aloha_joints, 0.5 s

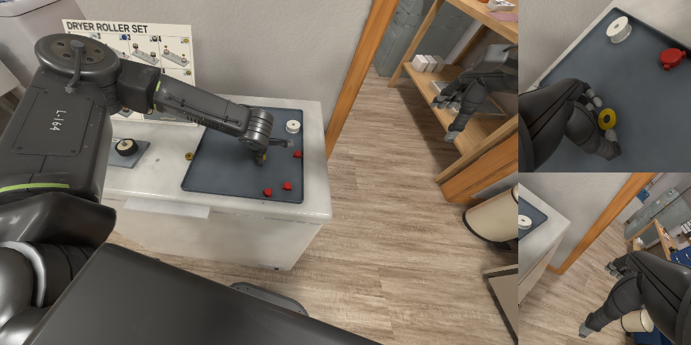R joints 134 56 -113 117 86 -73 60, 498 -213 1092, 0 0 -100, 100 0 0, 81, tips 13 -10 103, 18 89 104, 3 89 105, -11 90 102, -24 88 86. L joints 103 37 -120 115 57 -71 105, 506 136 855, -9 -3 -100, -95 -29 10, 25, tips 13 -13 90, 13 -66 92, 5 -36 62, -8 -33 56, -18 -33 50. Torso joints 656. Base. Camera 124 22 1317, 56 18 -81, 30 -95 0
[1.795, 0.645, -2.090, 2.007, 0.989, -1.237, 1.836, 0.31, 0.013, -0.013, 0.090, 0.013, -0.066, 0.092, 0.005, -0.036, 0.062, -0.008, -0.033, 0.056, -0.018, -0.033, 0.050, 2.346, 0.985, -1.979, 2.039, 1.497, -1.272, 1.050, 1.00, 0.013, -0.010, 0.103, 0.018, 0.089, 0.104, 0.003, 0.089, 0.105, -0.011, 0.090, 0.102, -0.024, 0.088, 0.086, 0.656, 0.000, 0.000, 0.000]

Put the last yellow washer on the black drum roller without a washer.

[1.794, 0.646, -2.091, 2.008, 0.986, -1.237, 1.838, 0.21, 0.014, -0.017, 0.090, 0.014, -0.057, 0.092, 0.005, -0.036, 0.062, -0.009, -0.033, 0.056, -0.018, -0.032, 0.050, 2.346, 0.985, -1.979, 2.039, 1.497, -1.272, 1.050, 1.00, 0.013, -0.010, 0.103, 0.018, 0.089, 0.104, 0.003, 0.089, 0.105, -0.011, 0.090, 0.102, -0.024, 0.088, 0.086, 0.656, 0.000, 0.000, 0.000]
